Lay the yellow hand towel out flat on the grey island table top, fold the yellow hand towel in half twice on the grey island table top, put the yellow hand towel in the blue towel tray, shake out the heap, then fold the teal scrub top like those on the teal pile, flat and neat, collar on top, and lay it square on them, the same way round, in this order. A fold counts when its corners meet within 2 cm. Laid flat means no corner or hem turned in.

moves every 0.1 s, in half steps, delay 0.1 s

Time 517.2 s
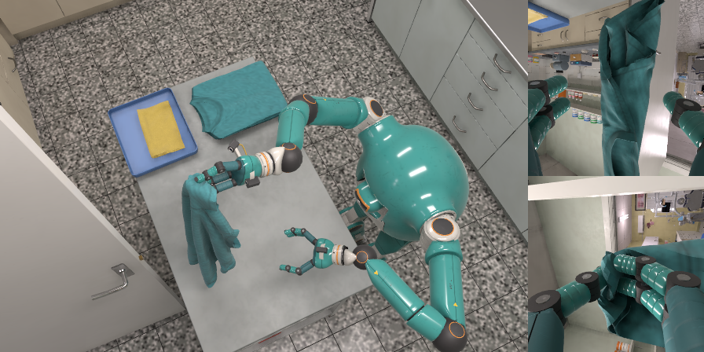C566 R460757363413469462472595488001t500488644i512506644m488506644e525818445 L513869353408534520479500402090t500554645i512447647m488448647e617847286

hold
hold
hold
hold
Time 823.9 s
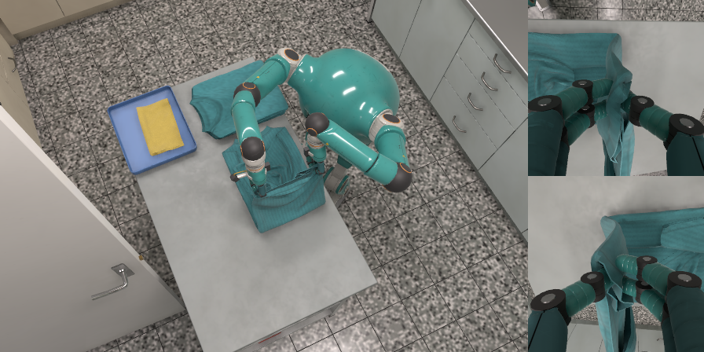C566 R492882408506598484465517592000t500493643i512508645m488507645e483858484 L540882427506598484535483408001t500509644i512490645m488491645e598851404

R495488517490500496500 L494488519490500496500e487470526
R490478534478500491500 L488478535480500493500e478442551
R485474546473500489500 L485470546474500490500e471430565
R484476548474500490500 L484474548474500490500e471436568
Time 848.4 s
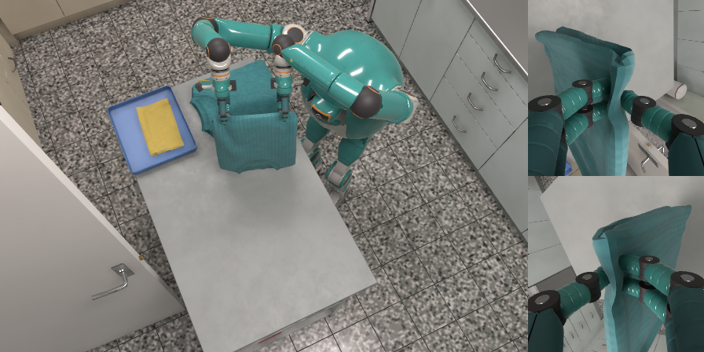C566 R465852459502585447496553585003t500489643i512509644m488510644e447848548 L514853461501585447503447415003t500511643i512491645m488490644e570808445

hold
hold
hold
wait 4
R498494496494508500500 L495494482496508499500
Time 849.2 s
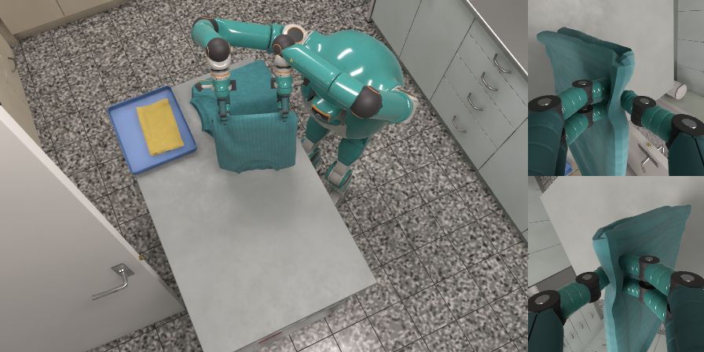C566 R465852459502585447496553585003t500489643i512509644m488510644e447848548 L514853461501585447503447415003t500511643i512491645m488490644e570808445

R497490492492518500500 L491488462493516499500
R495486490490520502500 L491486454492520500500
R494486489490520502500 L489486455490522502500e523498478
R491488489490520502500 L488486457490520502500
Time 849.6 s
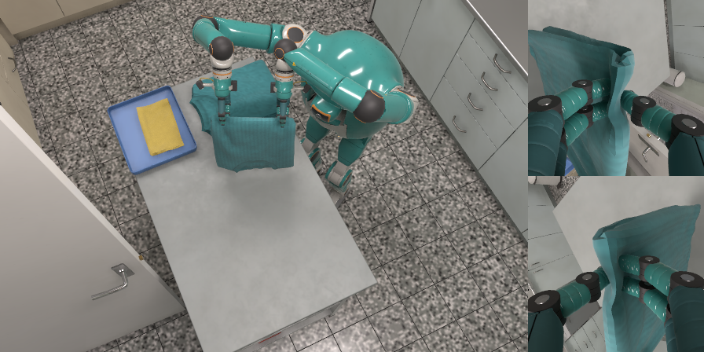C566 R464850457494581442507558581003t500489643i512509644m488510644e447847548 L511850452494581442492442419003t500511643i512491645m488490644e574808440

R494488489490522502500 L488484457490520502500
R494488489490522502500 L488484454492520500500
R494490489490520502500 L488486451492520500500
R495492490490520502500 L488488454490520502500
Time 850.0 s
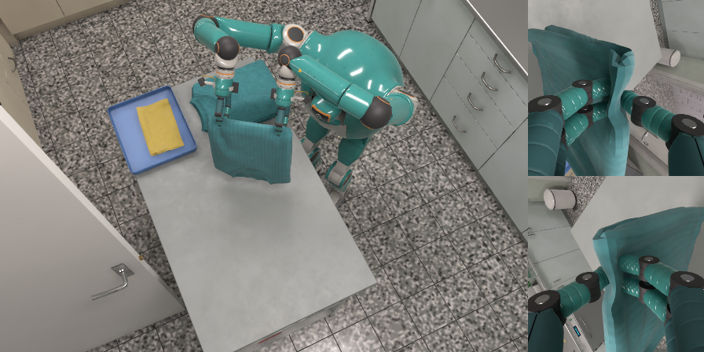C566 R462847455483577438519564574003t500489643i512509644m488510644e448845547 L508847442484578439481437425003t500511643i512491645m488490644e578809435

R498490487490520502500 L489488455490520502500
R503490476493520502500 L490490448493520502500e531506472
R508492467496520502500 L494494438496520502500
R511494461496520502500 L497494432496520502500
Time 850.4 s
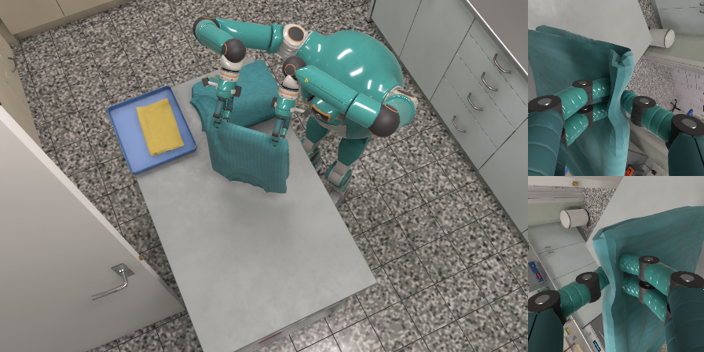C566 R462846450473573438529568568003t500489643i512509644m488510644e449844542 L506845431474574438471433432003t500510643i512491645m488490644e584811428

R511492461496518502500i500486494 L495494434494520503500
R511494461496518502500 L494496435496520502500
R512494463497520503500 L495496434496518502500
R512492463497520503500 L495494434497518503500
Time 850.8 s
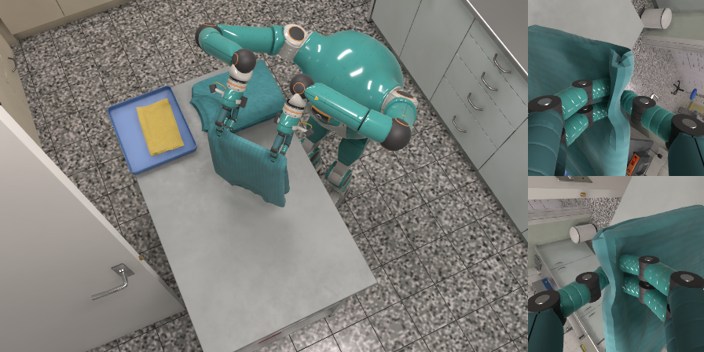C566 R464844442463571440537570561003t500489643i512509644m488510645e452841531 L505844417465572440462431439003t500510643i512491645m488490644e592816420

R512492460496520502500 L495492434497520503500e538518470
R511494461496520502500 L495492434496520502500
R510494466496518502500 L497492441496518502500
R506498478499510501500 L498498463497512503500
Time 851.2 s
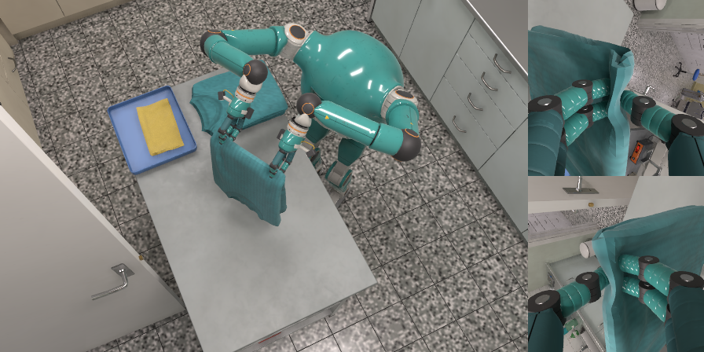C566 R466843434454569444544572554003t500489643i512509644m488510645e457837522 L504843403456570444455429446003t500510643i512490645m488490644e599820414

L499498486
L500498500
hold
hold
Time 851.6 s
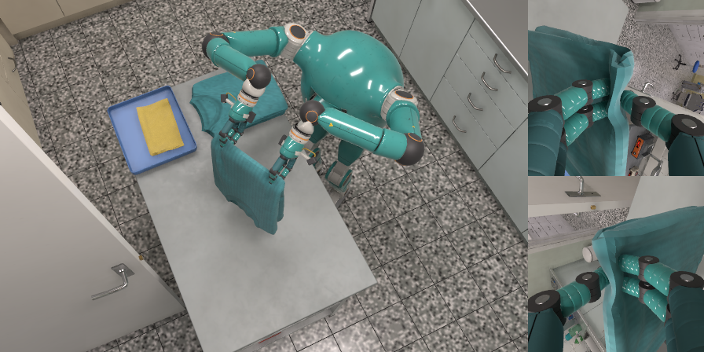C566 R467842433453569445545572553003t500489643i512509644m488510645e458837520 L504842401454569445455428447003t500510643i512490645m488490644e600821413

hold
R499500499
R499500499
hold
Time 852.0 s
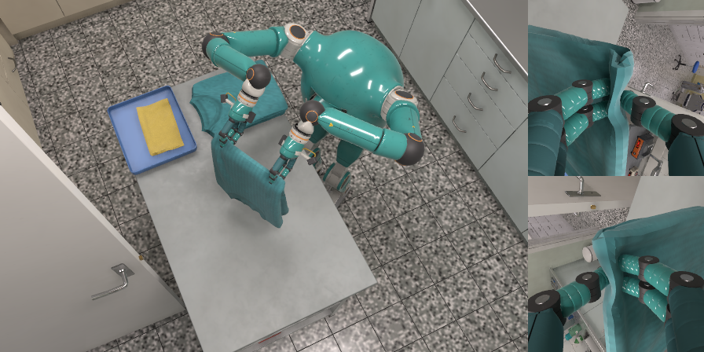C566 R466842432453569445544572553003t500489643i512509644m488510645e458837520 L504842401454569445455428447003t500510643i512490645m488490644e600821413

hold
hold
hold
B495498496
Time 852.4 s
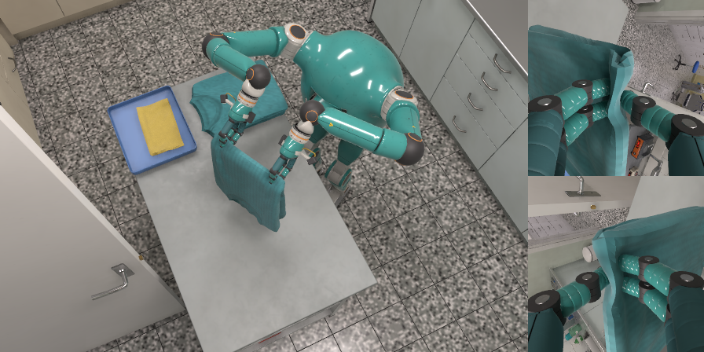C566 R466843432453569445544572553003t500489643i512509644m488510645e458837520 L504842401454569445455428447003t500510643i512490645m488490644e600821413

B486494489
B475490482
B466486476
B458483470
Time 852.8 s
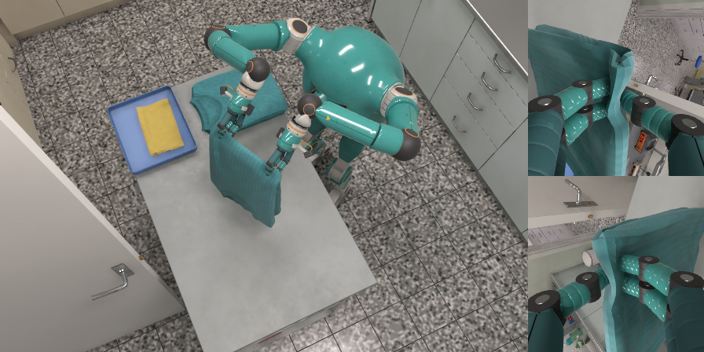C566 R465843443451569447547572551003t500489643i512509644m488510645e460837529 L501843411452570447453428449003t500510643i512490645m488490644e599821418

B451480464
B445479460
B441477457
B438476455
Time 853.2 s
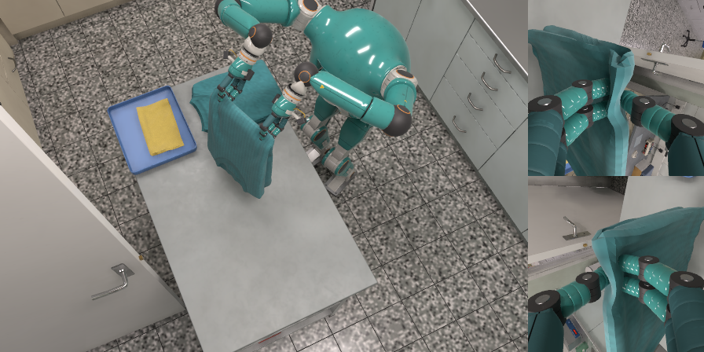C566 R465843484445569453553572545003t500489643i512509644m488510645e472837573 L497842447445570453447428455003t500510643i512490645m488490644e594821443

B437476454
B437476454
B438476455
B441477457
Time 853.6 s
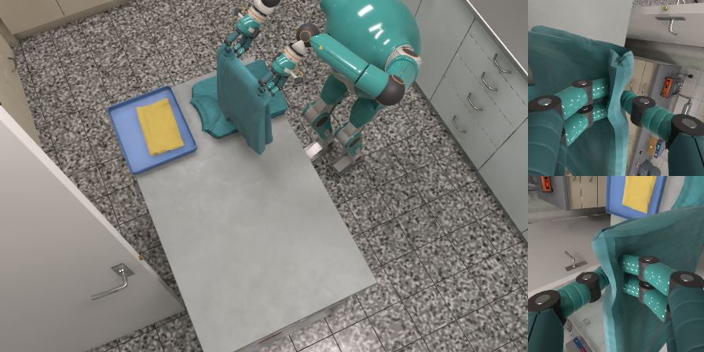C566 R471843528439569461558572537003t500489643i512509644m488510645e490837614 L498842487439569461441428463003t500510643i512490645m488490644e593821469

Rt500520489 B446479461
B453482465
B460484470
B468487476
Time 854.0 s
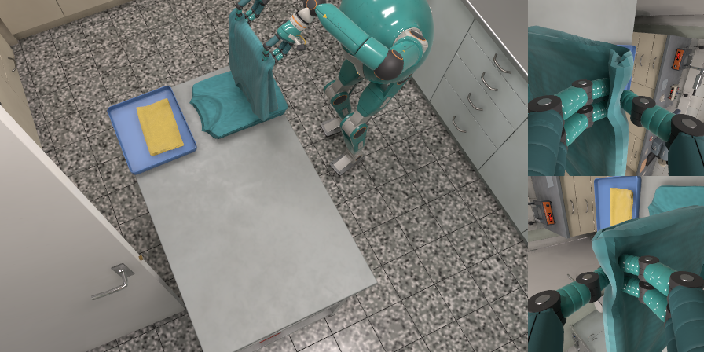C566 R481842561435569468562572531003t500489643i512509645m488510645e508837645 L502842517435569468438428470003t500510643i512490645m488490644e595821489

Li500515493 B477491483
B486494490
hold
hold
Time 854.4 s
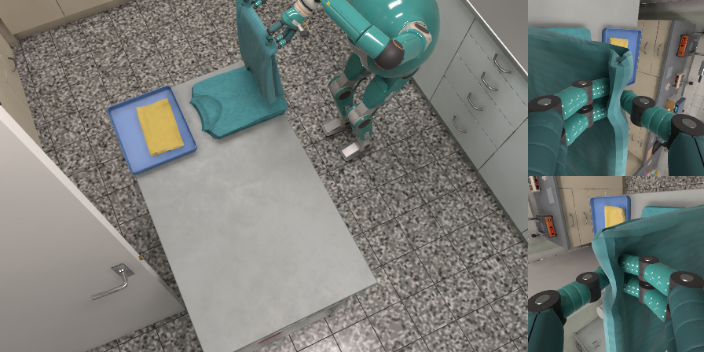C566 R485842572434569470563572528003t500489643i512509645m488510645e514837654 L505842527434569470437428472003t500510643i512490645m488490644e596821496

hold
hold
hold
hold
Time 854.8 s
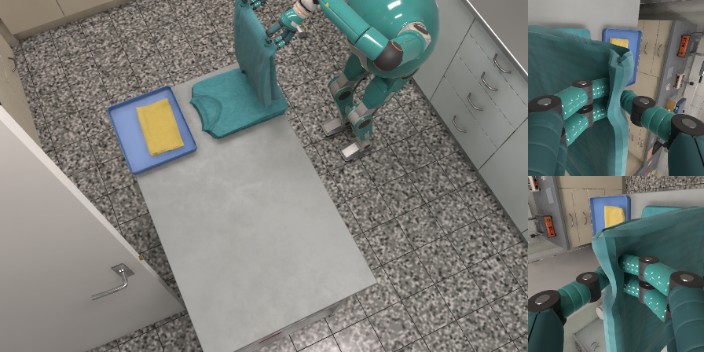C566 R484842571434569470563572529003t500489643i512509645m488510645e514837654 L504842526434569470437428472003t500510643i512490645m488490644e596821495

hold
hold
hold
hold
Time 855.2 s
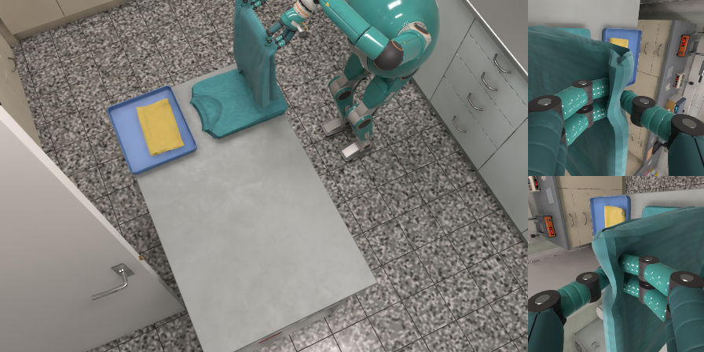C566 R484843571434569470563572529003t500489643i512509645m488510645e514837654 L504842526434569470437428472003t500510643i512490645m488490644e596821495

hold
hold
hold
hold
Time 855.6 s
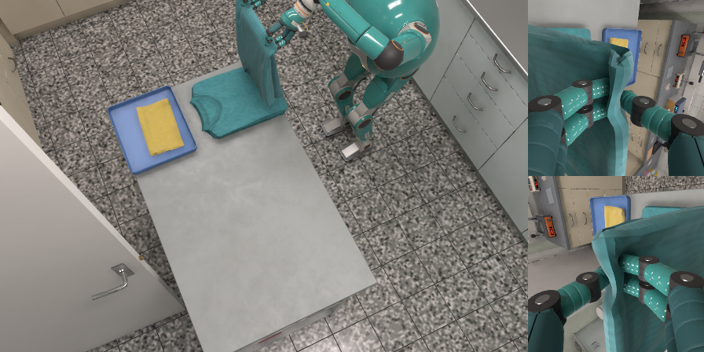C566 R484843571434569470563572529003t500489643i512509645m488510645e514837654 L504842526434569470437428472003t500510643i512490645m488490644e596821495

hold
hold
hold
hold
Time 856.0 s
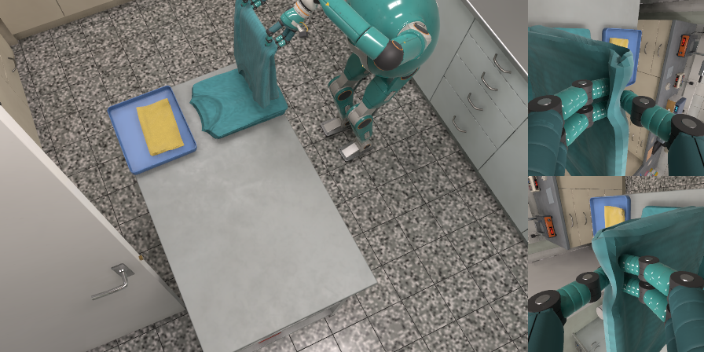C566 R484843571434569470563572529003t500489643i512509645m488510645e514837654 L504842526434569470437428472003t500510643i512490645m488490644e596821495

hold
hold
hold
hold
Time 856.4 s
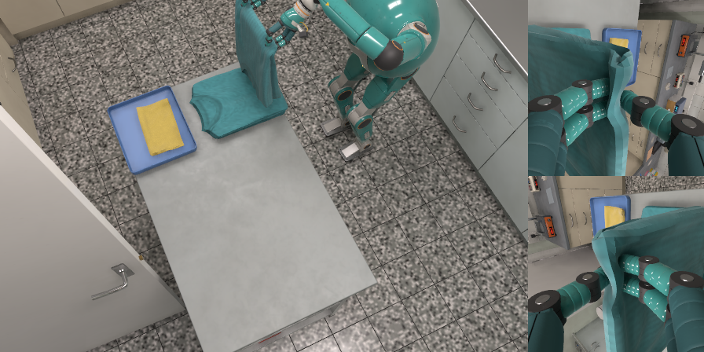C566 R484843571434569470563572529003t500489643i512509645m488510645e514837654 L504842526434569470437428472003t500510643i512490645m488490644e596821495

hold
hold
hold
hold
